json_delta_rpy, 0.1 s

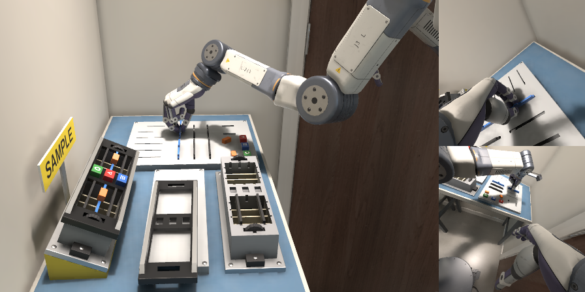R 333 44 138, -20 2 -98, 71 69 -13, 96, tips 15 -12 123, 21 106 124, 4 106 125, -13 107 122, -28 104 102. L 574 438 18, 0 0 -100, -51 -86 0, 0, tips 15 -39 124, 24 -53 125, 6 -54 125, -10 -40 61, -21 -40 55. Base. Camera -352 943 470, 74 -51 -44, -56 -83 1

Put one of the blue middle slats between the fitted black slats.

{"left": {"position": {"x": -1.0, "y": 0.3, "z": 9.8}}}
